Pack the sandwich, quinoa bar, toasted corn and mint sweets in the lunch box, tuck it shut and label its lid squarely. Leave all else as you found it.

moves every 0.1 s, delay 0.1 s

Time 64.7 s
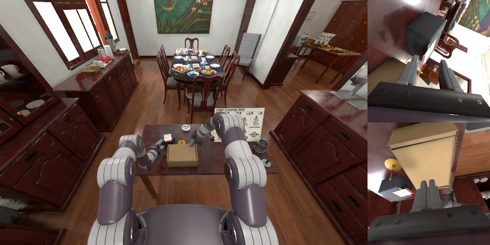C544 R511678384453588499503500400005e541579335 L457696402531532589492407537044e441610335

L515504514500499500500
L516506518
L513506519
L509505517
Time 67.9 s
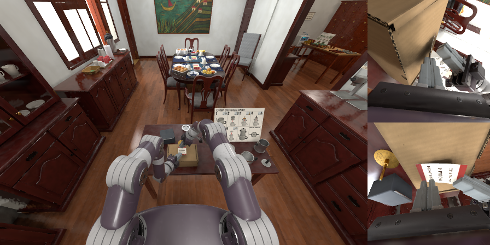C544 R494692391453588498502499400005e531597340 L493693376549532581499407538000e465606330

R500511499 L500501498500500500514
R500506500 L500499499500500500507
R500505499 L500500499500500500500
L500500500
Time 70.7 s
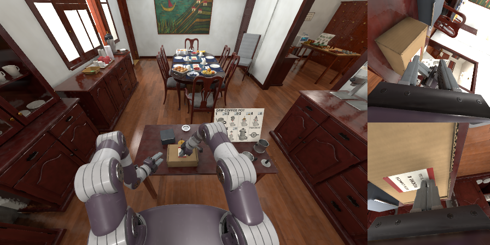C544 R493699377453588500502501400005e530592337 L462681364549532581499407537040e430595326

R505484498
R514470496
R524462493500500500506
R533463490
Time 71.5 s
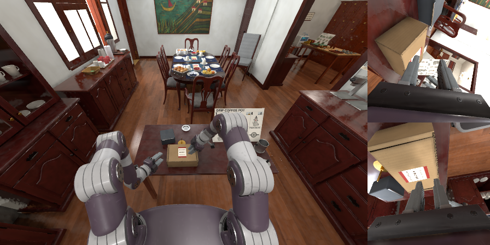C544 R511679372453588500501500400023e542573329 L462681364549532581499407537040e430595325

R541488489500500499505
R533490491
R523493494
R512496497 L500499499
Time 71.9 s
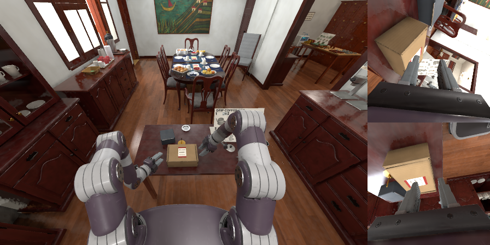C544 R528674368453588500501501400040e552568326 L461681364549532581499407537040e429595325

hold
hold
hold
hold
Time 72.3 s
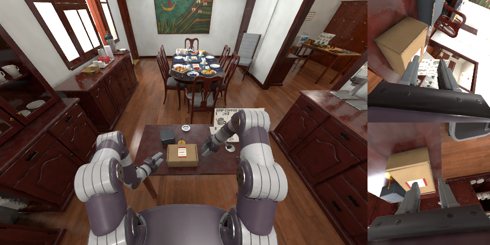C544 R531673367453588500501500400040e553567325 L462681364549532581499407537040e430595325

hold
hold
hold
hold
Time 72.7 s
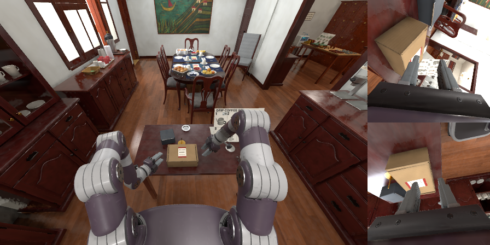C544 R531673367453588499501500400040e553567325 L462681364549532581499407537040e430595325

hold
hold
hold
hold
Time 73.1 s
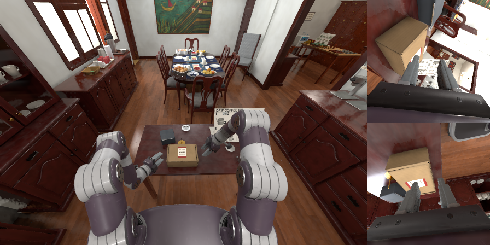C544 R531673367453588499501500400040e553567325 L462681364549532581499407537040e430595325

done
